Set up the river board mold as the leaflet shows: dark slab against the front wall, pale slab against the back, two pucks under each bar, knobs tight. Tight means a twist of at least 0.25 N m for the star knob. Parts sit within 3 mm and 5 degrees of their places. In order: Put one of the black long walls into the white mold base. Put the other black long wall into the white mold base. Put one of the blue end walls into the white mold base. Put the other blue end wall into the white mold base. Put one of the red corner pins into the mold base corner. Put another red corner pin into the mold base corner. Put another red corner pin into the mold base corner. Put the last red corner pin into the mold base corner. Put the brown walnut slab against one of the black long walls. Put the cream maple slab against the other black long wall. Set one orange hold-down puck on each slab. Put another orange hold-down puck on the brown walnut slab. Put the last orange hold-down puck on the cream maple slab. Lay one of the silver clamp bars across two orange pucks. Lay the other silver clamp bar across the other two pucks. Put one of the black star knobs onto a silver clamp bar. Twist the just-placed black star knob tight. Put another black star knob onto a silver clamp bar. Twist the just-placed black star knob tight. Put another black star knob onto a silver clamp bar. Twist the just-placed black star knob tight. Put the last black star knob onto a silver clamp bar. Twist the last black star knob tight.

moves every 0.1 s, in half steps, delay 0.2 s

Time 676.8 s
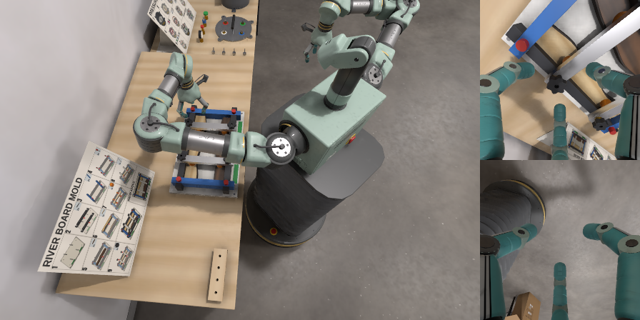C564 R587705486499600500591501541064t500460647i535520647m465520646e658650485 L451707413500600500597500475074t500546647i539478647m462478646e438645343

L593464556500480500500t500510500i509495500m491495500
L591466555500480500500t500503500i503498500m496498500
L591466555501480498500t500511500i510494500m490495500
L589466554501480498500t500503500i503498500m497498500
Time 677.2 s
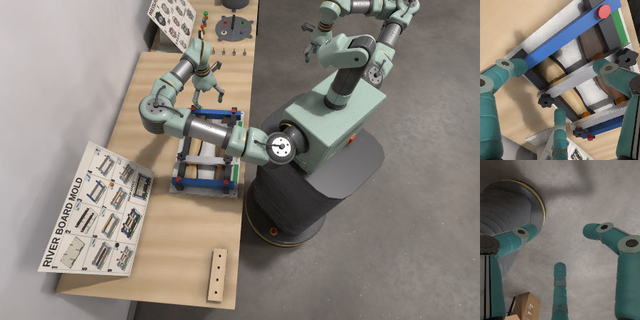C564 R587705486499600500591501541064t500460647i535520647m465520646e658650485 L466701423499600500599501487092t500554647i547473647m453473647e440641356

L584470547501482498500t500510500i509495500m491495500
L577474539502484501500t500502500i503499500m498498500
L563478531502486501500t500510500i509495500m491495500
L552480525502490501500t500503500i502499500m498499500
